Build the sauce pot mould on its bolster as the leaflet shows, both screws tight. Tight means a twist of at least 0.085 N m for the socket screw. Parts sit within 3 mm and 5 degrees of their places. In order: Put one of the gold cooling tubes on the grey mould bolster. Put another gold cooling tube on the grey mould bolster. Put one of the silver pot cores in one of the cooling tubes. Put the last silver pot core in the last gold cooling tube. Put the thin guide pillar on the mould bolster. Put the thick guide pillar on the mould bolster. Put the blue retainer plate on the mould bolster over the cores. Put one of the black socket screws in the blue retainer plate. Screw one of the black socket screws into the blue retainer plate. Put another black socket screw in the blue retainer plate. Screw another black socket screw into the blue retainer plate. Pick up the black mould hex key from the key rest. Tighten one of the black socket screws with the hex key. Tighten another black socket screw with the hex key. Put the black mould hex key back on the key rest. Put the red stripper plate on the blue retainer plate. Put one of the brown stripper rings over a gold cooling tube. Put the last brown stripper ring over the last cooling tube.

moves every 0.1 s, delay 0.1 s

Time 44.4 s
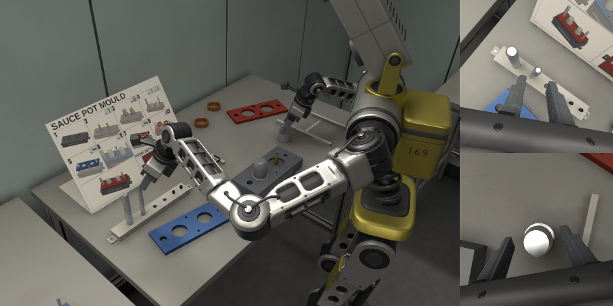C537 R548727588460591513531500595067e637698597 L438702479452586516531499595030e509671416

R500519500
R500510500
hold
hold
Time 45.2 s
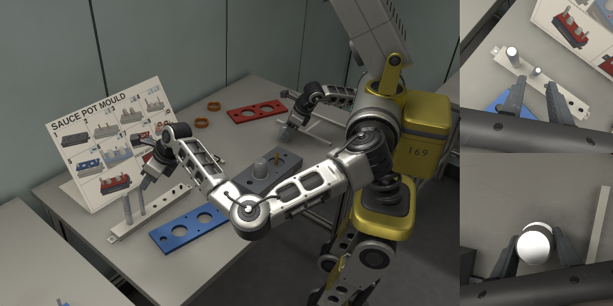C537 R548734588460591514532500595046e639700594 L438702479452586516531499595030e509671416

R500500500500500500490
R500500500500500500490
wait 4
R499491497500499500500
R497480491500498500500
R492468481500497501500
R487462472500497501500e464504509
R480462468500497501500e449499516
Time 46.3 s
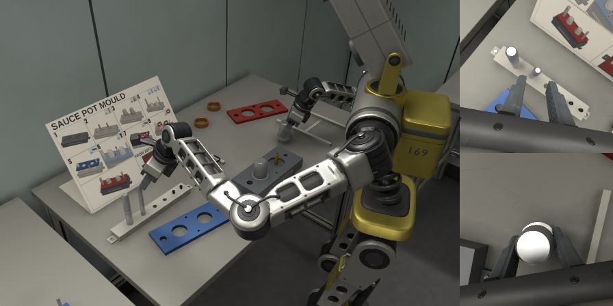C537 R547727583460591512529500596046e634700596 L438702480452586516531499595030e509671416

R475465466500496501500e439493518
R477470462500496500500e436491512
R481474457500495500500e437490504
R486482452500495501500e442490498
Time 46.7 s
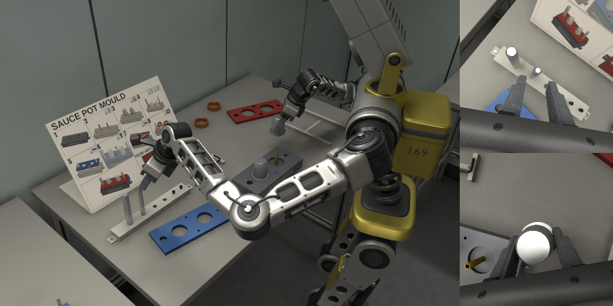C537 R538713569459591511524500597046e610699601 L438702480452586516531499595030e509671416

R491489449500495501500e446490493
R498496449499496500500e453490490
R503502454499497500500e461490489
R505509470500497500500e478491496
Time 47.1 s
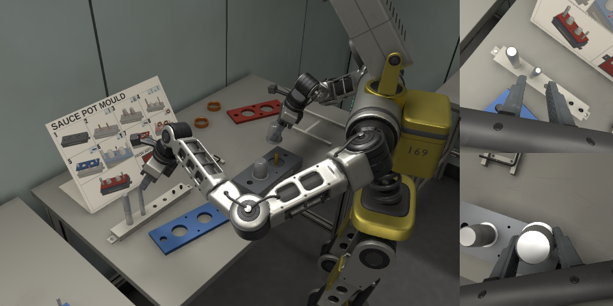C537 R534709547458591508517499598046e587694598 L438702479452586516531499595030e509671416

R505512486e493493503
R503507496e500495506
R502501499
hold
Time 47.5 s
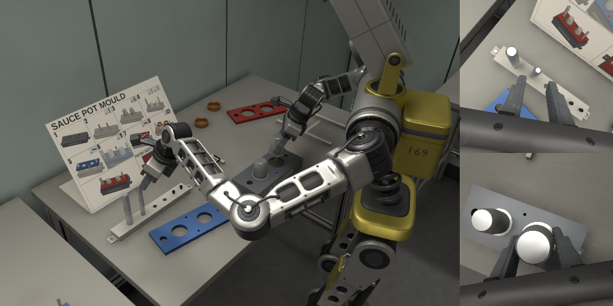C537 R536713539458591507515499599046e581691598 L438702480452586516531499595030e509671416

hold
R500498499
R500500498e498497503
R500505498499500500500e500494505
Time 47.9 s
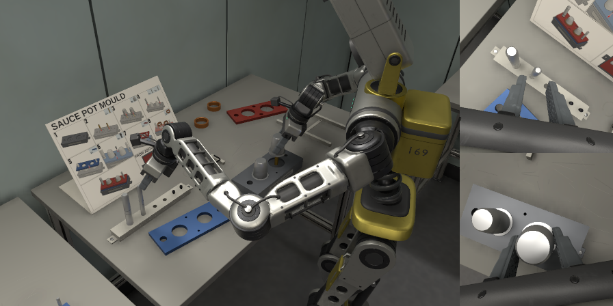C537 R536713539458591507515499599046e581691598 L438702480452586516531499595030e509671416

R501510500e503494507
R501514500e504494507
R500515500e503493506
R500514500e503496504
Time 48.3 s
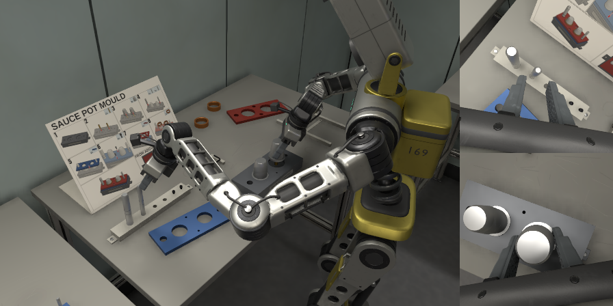C537 R536719539459591506515500599046e582689600 L438702480452586516531499595030e509671416

R501511500e504501502
R502508500e504503501
R501505500e503502500
R500504500e502501500
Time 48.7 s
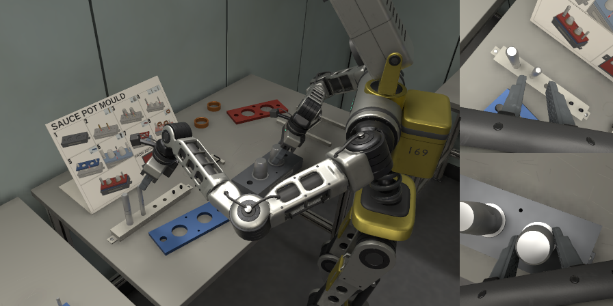C537 R536724539458591506515500599046e584689601 L438702479452586516531499595030e509671416

R500504499e501501500
hold
R500499499
hold
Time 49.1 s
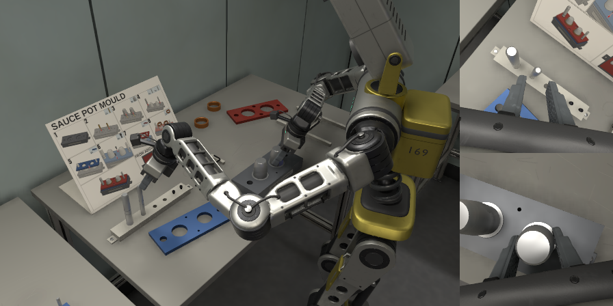C537 R536726539459591506515500599046e584689601 L438702479452586516531499595030e509671416

hold
R500498500500500500500
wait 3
R500500500500500500514 L496507501499500500500
R500498499 L492516503
R500490499 L489523504
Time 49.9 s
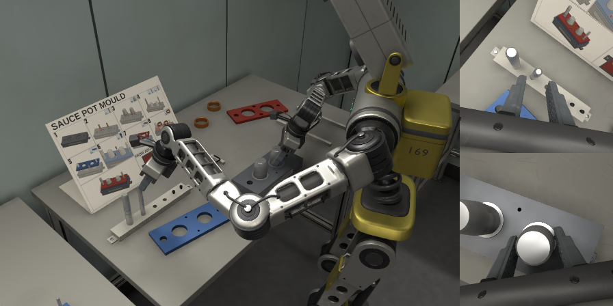C537 R536726539459591506515500599060e584689601 L437704480452586516531500595030e509671417

R500480500500500500500 L487524504
R499469502500501500500e483478505 L488520503500500500500
R498462507500504501500e478463510 L492515503500500500470
R495467524500508501500e496464518 L496508502
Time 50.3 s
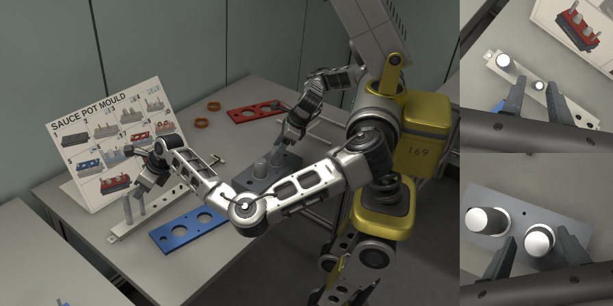C537 R535715539458590506516500599060e580685602 L432713481453587515531500595030e508674421

R493477541500510501500 L499503501
R495483550500510501500
R498486551500509501500
R501487551501509501500
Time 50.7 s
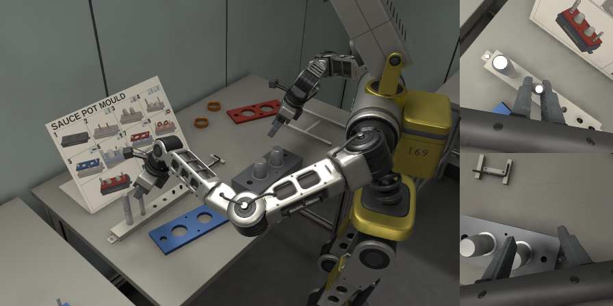C537 R533705556458590512529501596060e586672611 L432714482453587515531500595013e508675422

R503488552501510501500
R501488552501511501500
R499488551501511501500
R497488550501510501500
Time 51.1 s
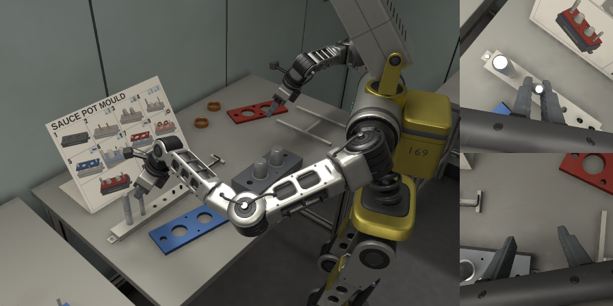C537 R534700579459589520543500590060e604664619 L432714482452587515531500595013e508675422

R497489546501508501500
R498491535500506501500
R499494523
R499497511
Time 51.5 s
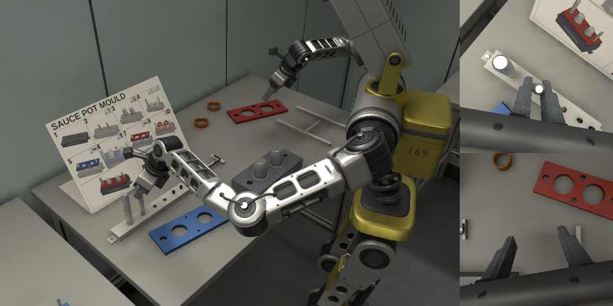C537 R533695596460588524553501585060e615658620 L432714482452587515531500595013e508675422

R500499503501501500500
R500500500
hold
L500499500
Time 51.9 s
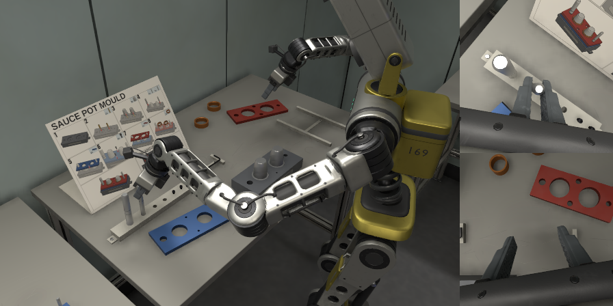C537 R533695598460588525554500584060e616658620 L432714482452587515531500595013e508675422

L500489500500501500500
L503477502500503500500
L516469511500506500500
L530468520500509500500
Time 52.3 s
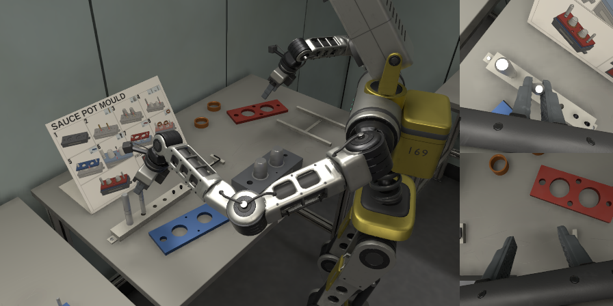C537 R533695598460588525554500584060e616658620 L433708482453587517534500594013e508673422

L540474525500510500500
L545480527500509500500
L548486529500508500500
L549489530500509499500
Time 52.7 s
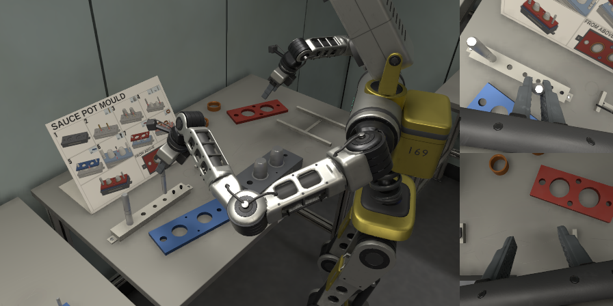C537 R533695598460588525554500584060e616658620 L450698493455587523546501589013e508671420

L549490530500510499500
L548490529500511500500
L549490530500512500500
L549490530500512499500
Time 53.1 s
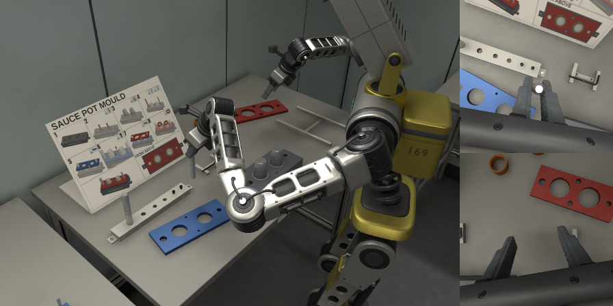C537 R533695598460588525554500584060e616658620 L471694506459587529559501580013e507672423

L549490530500512499500
L549490529500512500500
L549489529500512500500
L549489529500512500500
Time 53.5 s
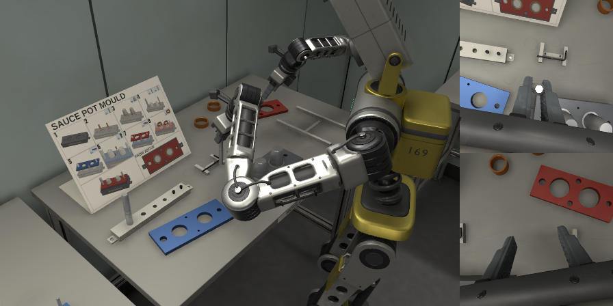C537 R533695598460588525554500584060e616658620 L493690518466587536573501569013e505672432

L549490529500512500500
L548490529501512500500
L549490529501512499500e498485534
L549491529500512499500e499482535
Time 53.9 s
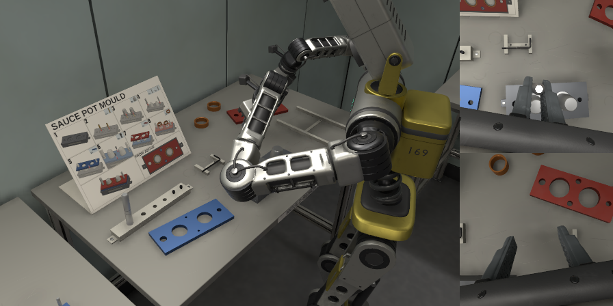C537 R533695598460588525554500584060e616658620 L514685531473587542584500554013e504671447

L549494529500512500500
L549500528500513500500
L546512526500513500500
L540525523500513499500
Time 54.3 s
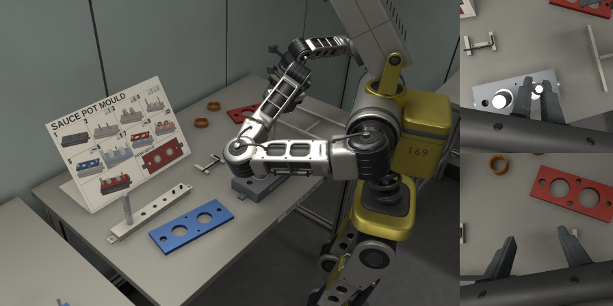C537 R533695598460588525554500584060e616658620 L535684543481587546593500538013e506666463

L529537517501512499500
L517543510501510500500
L508538503500507500500
L502526500500504500500
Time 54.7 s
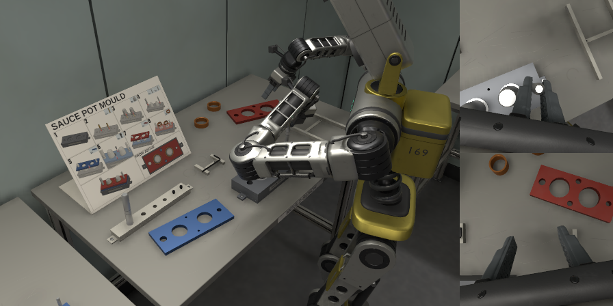C537 R533695598460588525554500584060e616658620 L546700550489587548597500523013e510673469

L500513500
hold
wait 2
L500500499
L499501500
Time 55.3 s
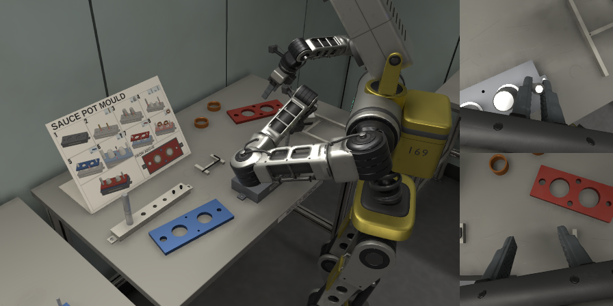C537 R533695598460588525554500584060e616658620 L546705550490587549598500520013e511676467

L499502500
L499504500
L500505500
L500506500
